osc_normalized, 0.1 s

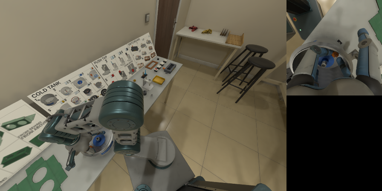R 246 348 87, -1 0 -100, 86 50 -1, 23, tips 0 -19 157, 98 0 156, 0 23 157, -97 0 156. Base. Camera 10 130 679, 58 -28 -77, -43 -90 0

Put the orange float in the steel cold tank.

[0.006, -0.003, 0.069, 0.000, 0.000, 0.000, 0.67, 0.000, 0.000, 0.000, 0.000, 0.000, 0.000, 0.000, 0.000, 0.000, 0.000, 0.000, 0.000, 0.000, 0.000, 0.000]
